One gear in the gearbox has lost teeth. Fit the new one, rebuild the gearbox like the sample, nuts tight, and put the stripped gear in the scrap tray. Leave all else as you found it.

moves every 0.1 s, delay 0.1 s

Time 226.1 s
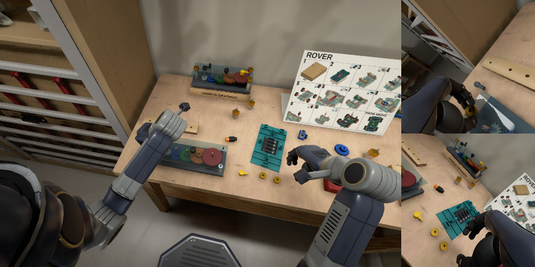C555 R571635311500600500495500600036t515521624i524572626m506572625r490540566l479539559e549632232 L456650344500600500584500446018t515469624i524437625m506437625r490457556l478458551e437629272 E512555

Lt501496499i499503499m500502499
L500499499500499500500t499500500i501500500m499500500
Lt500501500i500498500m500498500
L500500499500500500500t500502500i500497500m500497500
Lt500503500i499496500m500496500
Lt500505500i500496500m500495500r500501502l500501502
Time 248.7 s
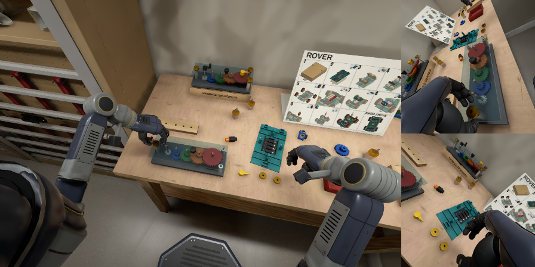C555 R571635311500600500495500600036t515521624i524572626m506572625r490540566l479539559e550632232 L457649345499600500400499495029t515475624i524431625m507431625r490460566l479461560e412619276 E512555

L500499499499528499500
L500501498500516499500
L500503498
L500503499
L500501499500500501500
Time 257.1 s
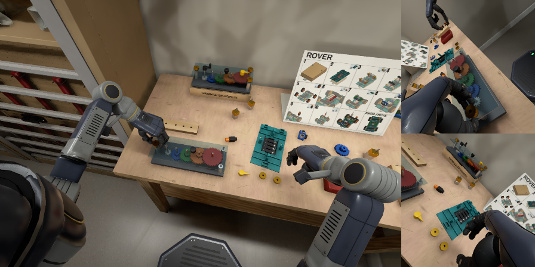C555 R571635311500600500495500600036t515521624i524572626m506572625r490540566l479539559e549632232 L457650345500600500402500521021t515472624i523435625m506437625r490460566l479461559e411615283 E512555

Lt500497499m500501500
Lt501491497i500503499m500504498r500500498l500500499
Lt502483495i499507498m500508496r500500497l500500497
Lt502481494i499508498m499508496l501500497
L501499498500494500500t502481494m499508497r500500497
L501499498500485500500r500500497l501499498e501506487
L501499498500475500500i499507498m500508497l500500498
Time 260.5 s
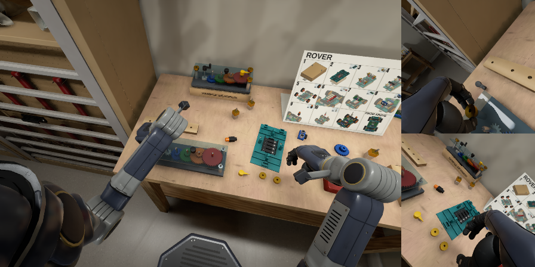C555 R571635311500600500495500600036t515521624i524572626m506572625r490540566l479539559e549632232 L456650344500600500586500449022t514472624i523435625m506436625r490457556l478458551e434628274 E512555

Li500498500
Lm500498500
Lt501502500i500499500m500498500r500501502l500500503
L500499499500506500500m500498500r500502506l501502505
L500499499500515500500m500498500r500501505l501503506e497503486
L499500498500527500500r500503504l500501503
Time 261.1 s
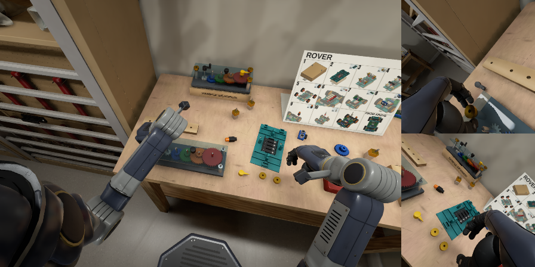C555 R571635311500600500495500600036t515521624i524572626m506572625r490540566l479539559e549632232 L456650345500600500582500443028t514475624i523431625m506432625r490459560l478459555e434629271 E512555

L499500498500537500500r500502503l500500502
L500499498500541500500r500501503l500500502
L501497499500541500500r500500502l501501503
L501497500501541500500r500500502
L500499500501543500500r500499502
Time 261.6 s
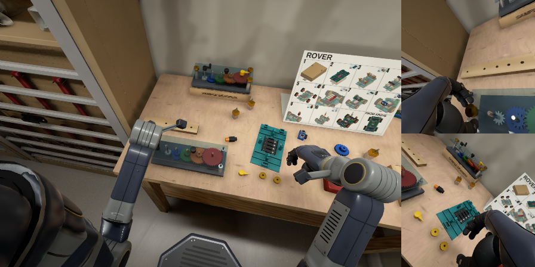C555 R571635311500600500495500600036t515521624i524572626m506572625r490540566l479539559e549632233 L456649345500600499525499403029t515475624i523431625m506431625r490461564l479461559e449632251 E512555

L499499500501545500500
L498499500501546500500e466499514
L498499499500546500500
L499500498499546500500
L500499498499546500500
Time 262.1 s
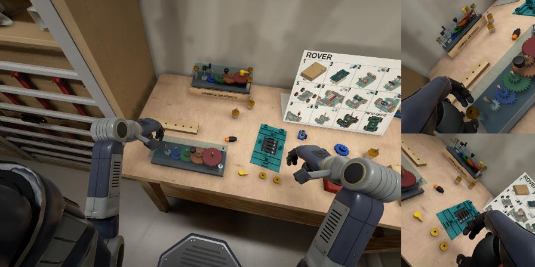C555 R571635311500600500495500600036t515521624i524572626m506572625r490540566l479539559e549632233 L456649345499600500442500418029t515475624i523431625m506431625r490460566l479461560e431630258 E512555

L500499498499546500500
L500499499499546499500
L500500499500546499500
L500500499500543500500
L500499499500534500500
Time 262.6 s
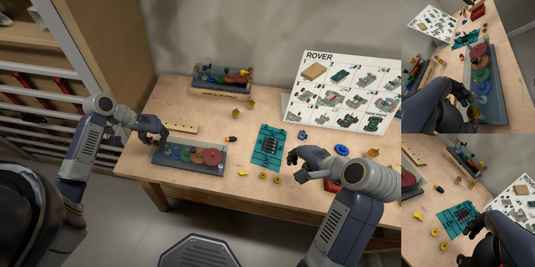C555 R571635311500600500495500600036t515521624i524572626m506572625r490540566l479539559e550632232 L457649345500600500400500493029t515475624i523431625m506431625r490460566l479461560e411617278 E512555

L500499499500523500500
L500502498500511500500
L500503498
hold
hold
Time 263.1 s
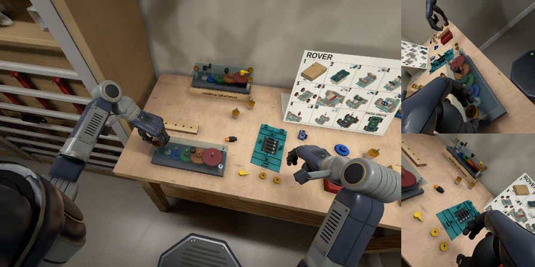C555 R571635311500600500495500600036t515521624i524572626m506572625r490540566l479539559e549632232 L457650345500600500402500522029t515475624i523431625m506431625r490460566l479461560e410614283 E512555

L501500499
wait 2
Li500501500m500501500
Lt500497500i500504500m500504500
hold
Li500504500m500504500
Lt500497500i500503500m500503500
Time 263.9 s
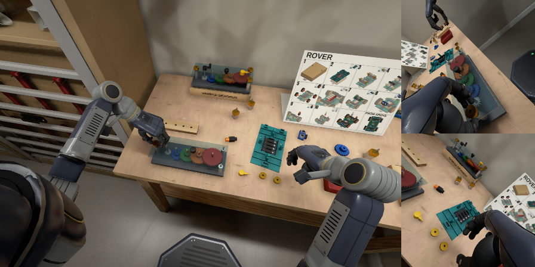C555 R571635311500600500495500600036t515521624i524572626m506572625r490540566l479539559e549632232 L457650345500600500402500522024t515473624i523435625m506434625r490460566l479461560e410614283 E512555

Lt501498500i500501500m500501500
Lt501491498i500503499m500503498r500500498l500500498
Lt501488497i499505498m500504498r500500497
Lt501493498i500502499m500502499r500500497l501500497
L501499499500494500500t501491498i500504499m500504499r500500497e498501496
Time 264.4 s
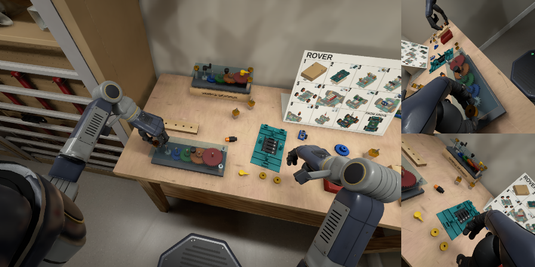C555 R571635311500600500495500600036t515521624i524572626m506572625r490540566l479539559e550632232 L457650345500600500402500522019t515471624i523437625m506437624r490460563l479461558e410614283 E512555

L501499499500485500500t501489498i500505499m500505499r500500497l501499497
L500499499500475500500t501487497i499506499r500500497
L500499499500465500500t502486496m500506498r500500497l500500498
L500499499500460500500i498506498r500500497l500500498
L501499499500460500500t502485495i498508497m500507497l500500498
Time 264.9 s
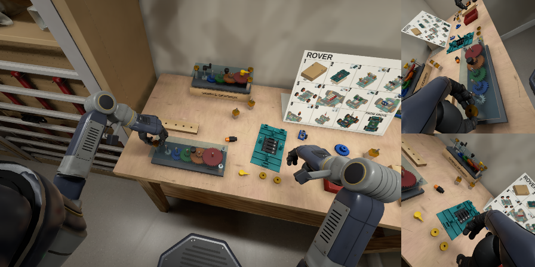C555 R571635311500600500495500600036t515521624i524572626m506572625r490540566l479539559e550632233 L456650345500600499405500469018t514470624i524437625m506437625r490460559l479460554e416623269 E512555

L501499499500460501500t503483495i498509497m500508497r500499498l500499498
L501499499501460501500t503482494
L501499499501459500500l500499499
L501499499500459500500r499499499l500499499
L501499499500460501500
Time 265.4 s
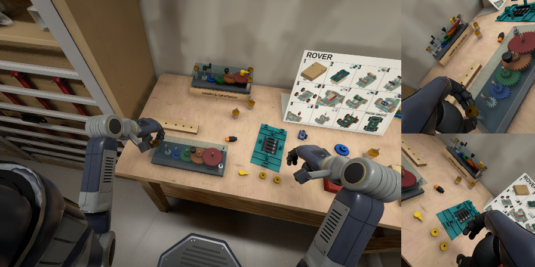C555 R571635311500600500495500600036t515521624i524572626m506572625r490540566l479539559e549632233 L456650345501600500455500411017t514470624i523438625m506438625r490459557l479459552e440632254 E512555

L501499499500460501500
L501499499500460501500t504482494r500498499
L501499499500460501500
L501499498500461501500
L501500499500463500500
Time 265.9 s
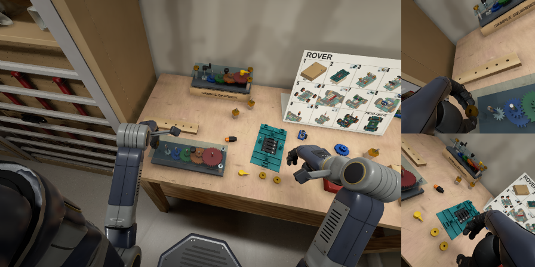C555 R571635311500600500495500600036t515521624i524572626m506572625r490540566l479539559e549632233 L456649345500600500530500405017t514470623i523437625m506438625r490457556l478458551e447632251 E512555

L501500499500462500500
L500499499499461501500
L501499500499465501500
L501498500500472501500
L501498499500482500500
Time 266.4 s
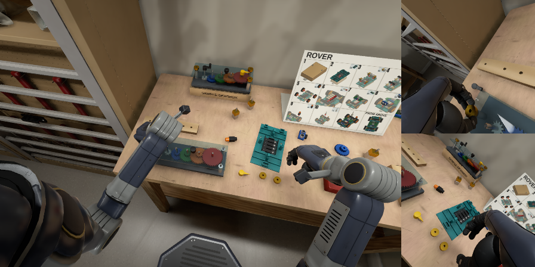C555 R571635311500600500495500600036t515521624i524572626m506572625r490540566l479539559e549632233 L456649344500600501583501444017t514469623i523437625m506438625r490457556l478458551e434629272 E512555

hold
hold
Lt503486496i499508497m500507497
Lt503489497i499507498m500506498
Lt501495499i499504499m500503499
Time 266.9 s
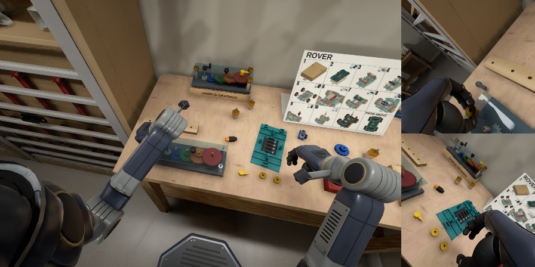C555 R571635311500600500495500600036t515521624i524572626m506572625r490540566l479539559e549632233 L456649344500600500586500449017t515470623i524437625m506438625r490457556l478458551e434628275 E512555

Lt499500500i499500500m500501500
Lt500501500i500499500m500499500
Lt500502500i500497500m500497500
Lt500503500i500496500m500496500
hold
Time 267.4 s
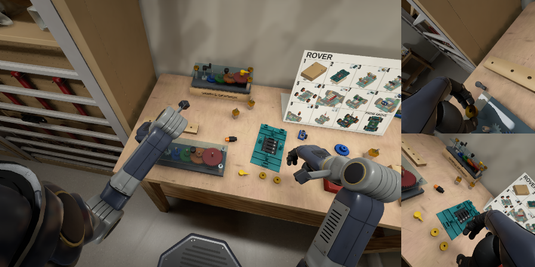C555 R571635311500600500495500600036t515521624i524572626m506572625r490540566l479539559e549632233 L456649344500600500586500449024t515472624i524434625m506434625r490457556l478458551e434628275 E512555

Lm500497500
Lt500501500i500499500r500500503l500501504
L499499499500505500500t500501500i500499500r500501504l500501503
L499499499500514500500r500502507l501502506e496502487
L499500499500526500500t501501500r500501504l501501504
L500501498499537500500r500500503l500500503
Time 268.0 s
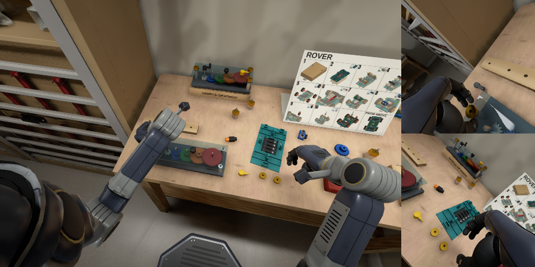C555 R571635311500600500495500600036t515521624i524572626m506572625r490540566l479539559e549632232 L456649344500600500577500436028t514475624i524431625m506431625r490459562l479460556e433629268 E512555

L501500498500542500500r500500502l500500502
L501498499501541500500
L500497500501539500500
L500498501501540500500r500501501l500500501
L499499500501543500500
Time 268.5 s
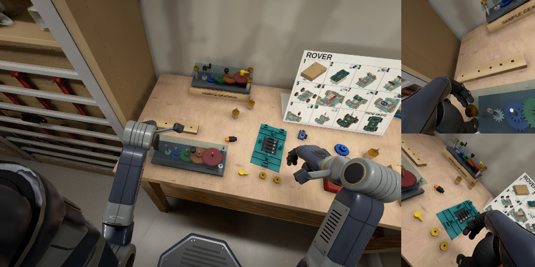C555 R571635311500600500495500600036t515521624i524572626m506572625r490540566l479539559e549632233 L456649345500600499511499401029t515475624i524431625m506431625r490459564l479461559e449632251 E512555

L499499499500545500500r500501501
L499499499500545500500e450495518
L499500498500546500500t500501501r500500501
L498501498500546500500
L499500498499546499500
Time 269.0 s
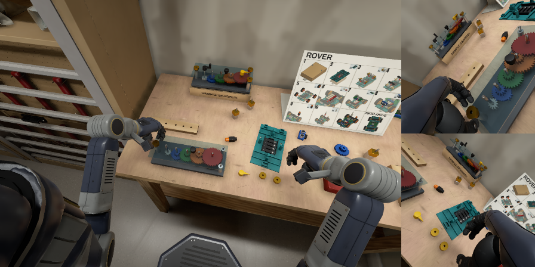C555 R571635311500600500495500600036t515521624i524572626m506572625r490540566l479539559e550632233 L456649345499600500431500427030t515476624i524431625m506431625r490460566l478461560e426628260 E512555

L500499498499546500500
L500499499500546500500e464473540
L500499499500544500500
L500499499499536500500
L501500500499526500500
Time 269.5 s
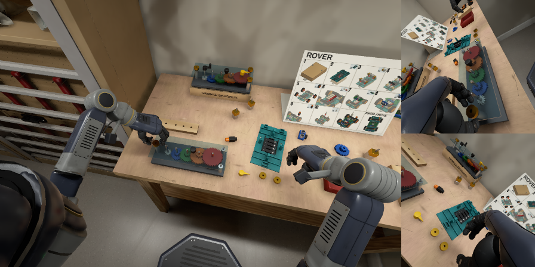C555 R571635311500600500495500600036t515521624i524572626m506572625r490540566l479539559e550632232 L457649345499600500400499504030t515476625i524431625m506431625r490460566l478461560e409615280 E512555

L500502500500513500500
L500504499
hold
L500500498500500500500
hold
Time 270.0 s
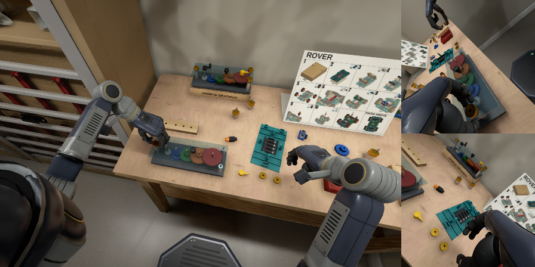C555 R571635311500600500495500600036t515521624i524572626m506572625r490540566l479539559e550632232 L457650345500600500402500522030t515476625i524431625m506431625r490460566l478461560e409613283 E512555

hold
Lt500494500i500504500m500504500
Li500505500m500505500
Lt500494500i500505500m500505500
Lt500498499i500501500m500501500
Lt500491497i500502499m500502498r500500499l501500499
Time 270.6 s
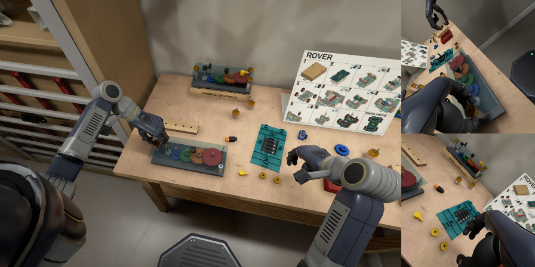C555 R571635311500600500495500600036t515521624i524572626m506572625r490540566l479539559e550632232 L457650345500600500402500521021t515472625i524435626m506436625r490460566l478461560e409613283 E512555

Lt501483495i499506498m500506497r500500497l501500497
L501500499500499500500t502479493i499509497m500509496
L501499499500491500500r500500497l500500497
L502499499500482500500t502480493i499510497m499509497r500500497l500500498
L502499498501472500500l500500498
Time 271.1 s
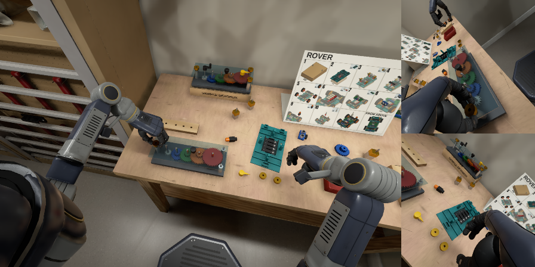C555 R571635311500600500495500600036t515521624i524572626m506572625r490540566l479539559e550632232 L457650345499600499400500508018t516469624i524437625m506437624r490460562l479460556e410616280 E512555

L501499498501463500500r500500497l501499498e513520465
L501499498500460500500i498508498l501499498
L502498499500459500500r500499497l500499498
L502498499500459500500
L501498499501459500500r500499498l500500498
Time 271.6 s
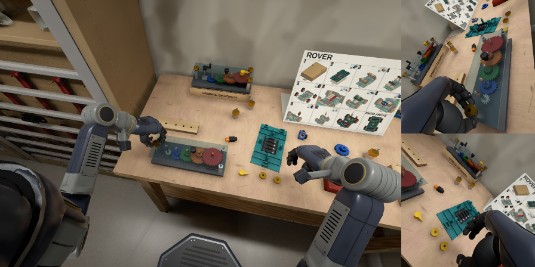C555 R571635311500600500495500600036t515521624i524572626m506572625r490540566l479539559e550632233 L456650345500600499422500438017t515469624i523437625m506437625r490459558l479459553e423627261 E512555

L501498500501459500500
L501498500500459501500
L501499500500459501500i499509497r499499499l500499499
L501499500500460501500
L500499500500461501500
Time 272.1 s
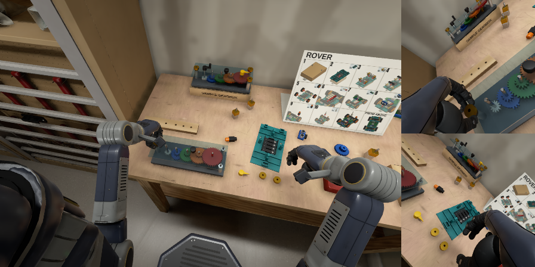C555 R571635311500600500495500600036t515521624i524572626m506572625r490540566l479539559e549632233 L456650345500600499488499401017t516469624i524438625m505437625r490458557l478459551e449632251 E512555

L500499500501462501500
L500499499501464501500
L500500499500465500500
L499500499500464500500
L499499500500462501500
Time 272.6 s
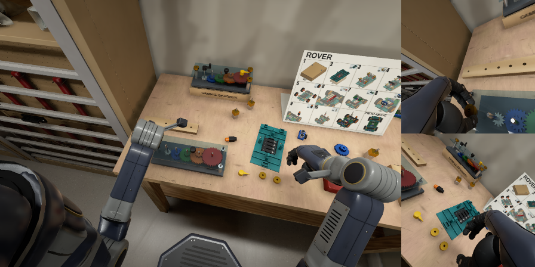C555 R571635311500600500495500600036t515521624i524572626m506572625r490540566l479539559e549632233 L456650344500600500555500417017t516469624i524437625m505436625r490458556l478458551e437631260 E512555

L500497500500464501500
L500497500500471500500
L500499499500481500500t500481493r500499499
L500499498500492500500
Lt500484495i498507498m500508497
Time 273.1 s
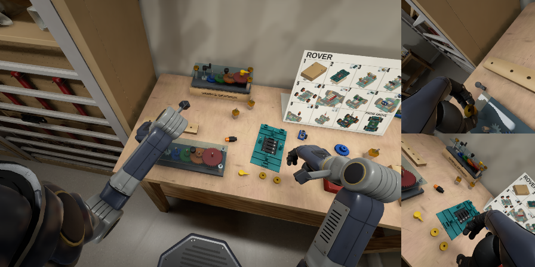C555 R571635311500600500495500600036t515521624i524572626m506572625r490540566l479539559e549632232 L456649344500600500586500450017t515468624i524437625m505436625r490457556l478458551e434628275 E512555

Lt500488496i499505498m501507497
hold
Lt500489497m500507497
L499499500i499504499m500506498
L499498499
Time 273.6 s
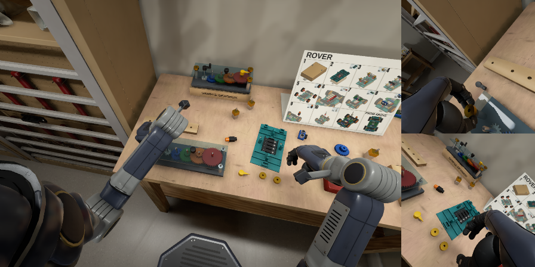C555 R571635311500600500495500600036t515521624i524572626m506572625r490540566l479539559e549632232 L456649344500600500586500449018t515469624i524437624m506436625r490457556l478458551e434628275 E512555

L499496499t501489497
L500495499
L500494499500501500500
L499493499500503500500
L497491499500507500500e494498499
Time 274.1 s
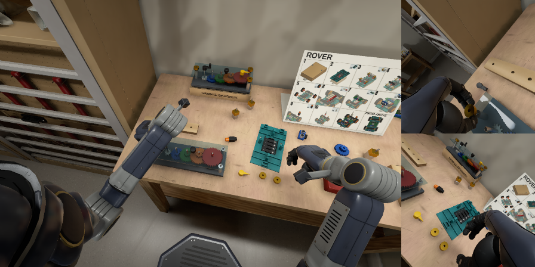C555 R571635311500600500495500600036t515521624i524572626m506572625r490540566l479539559e549632232 L456646344500600500585500448018t515469624i524437625m507436625r490457556l478458551e433627276 E512555

L494491499500511500500
L488496499500515500500
L484500499500517500500
L482501499500517500500
L483501499500517500500t501487497i499505499m499507497
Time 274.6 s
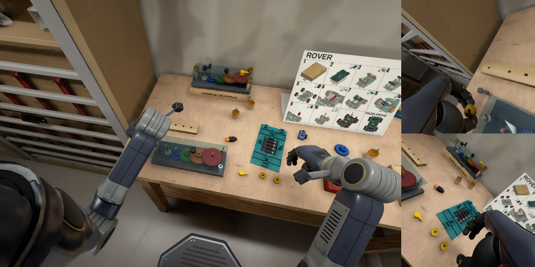C555 R571635311500600500495500600036t515521624i524572626m506572625r490540566l479539559e549632232 L449645345500600499567499426018t515469624i523437625m507436625r490457556l478458551e432630265 E512555

L483501498501518500500t501486496i499506498m499508497e514506471
L483501498501518500500t501485495
L483500499500517500500i499507498
L485503498500518500500i499506498
L489509497500518500500
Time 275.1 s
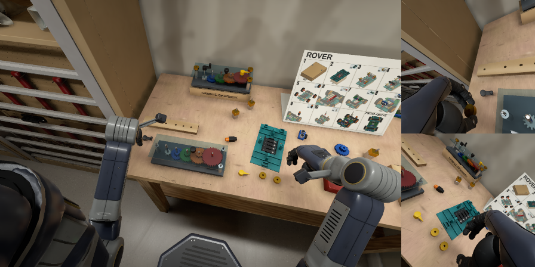C555 R571635311500600500495500600036t515521624i524572626m506572625r490540566l479539559e549632233 L440646344501600499538499408017t515468624i523437625m506436625r490457556l478458551e443632252 E512555

L493513497501517500500
L493514497501517501500
L494515497500518501500e514498497
L494515498500518500500
L493514498501517500500
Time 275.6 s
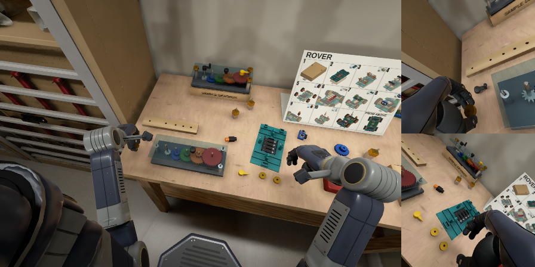C555 R571635311500600500495500600036t515521624i524572626m506572625r490540566l479539559e549632233 L436654344500600500505500400017t515468624i523437625m506436625r490457556l478458551e456632249 E512555

L492513497501516500500
L496515497500515500500t501486496m500509496
L498517498500510501500
L499517499500506501500t501489497i499505499m500508497
L500516500500505500500t501491498i499504499m500506498
